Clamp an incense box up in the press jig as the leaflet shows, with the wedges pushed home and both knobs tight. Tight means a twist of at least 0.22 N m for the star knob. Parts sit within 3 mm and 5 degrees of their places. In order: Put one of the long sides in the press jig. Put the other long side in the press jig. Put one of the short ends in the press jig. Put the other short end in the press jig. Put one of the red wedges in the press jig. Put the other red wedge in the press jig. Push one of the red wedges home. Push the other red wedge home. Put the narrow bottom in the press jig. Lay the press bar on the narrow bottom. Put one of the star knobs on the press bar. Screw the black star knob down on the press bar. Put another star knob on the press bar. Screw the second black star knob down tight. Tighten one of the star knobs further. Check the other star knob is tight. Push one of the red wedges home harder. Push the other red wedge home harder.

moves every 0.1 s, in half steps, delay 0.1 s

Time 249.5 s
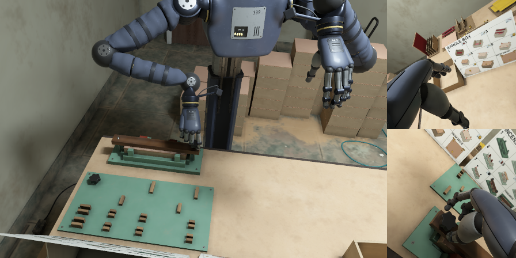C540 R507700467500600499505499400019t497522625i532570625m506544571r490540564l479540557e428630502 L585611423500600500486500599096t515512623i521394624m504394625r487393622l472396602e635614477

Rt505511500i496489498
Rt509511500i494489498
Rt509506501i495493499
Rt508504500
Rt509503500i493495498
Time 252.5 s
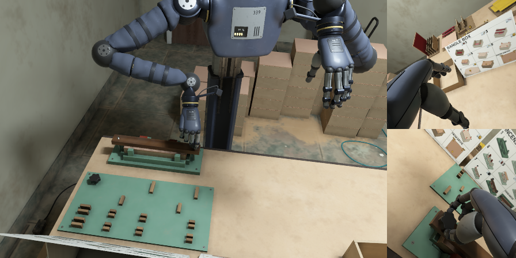C540 R507701467500600499505499400017t509524625i519569625m506544571r490540564l479540557e428630502 L585611423500600500486500599096t515512623i521394624m504394625r487393622l472396602e635614477

Rt505498500i496502500
Rt503496500i498505500
Rt501495500i498507500
Rt497496500i502505500
Rt489499500i510501500
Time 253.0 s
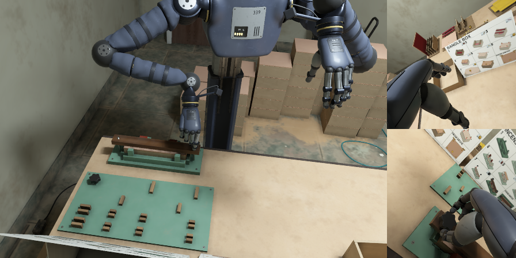C540 R507700467500600499505499400025t515519625i514575625m506544571r490540564l479540557e428630502 L585611423500600500486500599096t515512623i521394624m504394625r487393622l472396602e635614477

Rt482504500i518495500
Rt481509499i518491500
Rt488510499i511491500
Rt498511500i501490499
Rt506511500i495489498
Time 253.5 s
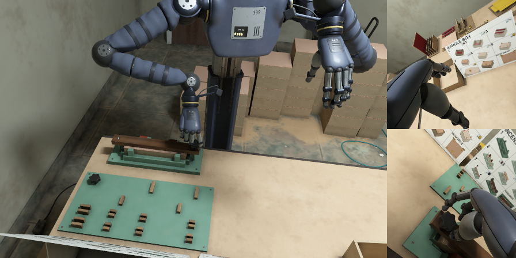C540 R507700467500600499505499400014t494526624i535567625m506544571r490540564l479540557e428630502 L585611423500600500486500599096t515512623i521394624m504394625r487393622l472396602e635614477

Rt509511500i494489498
Rt509505500i495493498
Rt509504500i494494498
Rt510503500i493495498
Rt511504499i492495498
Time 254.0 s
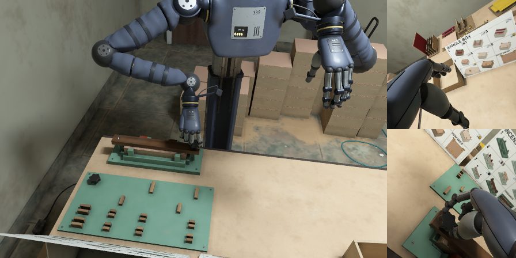C540 R507700467500600499505499400010t499529625i531565625m506544571r490540564l479540557e428630502 L585611423500600500486500599096t515512623i521394624m504394625r487393622l472396602e635614477

Rt512504499i491495498
Rt513505499i491494498
Rt513506498i491493498
Rt512508498i493492498
Ri496492498
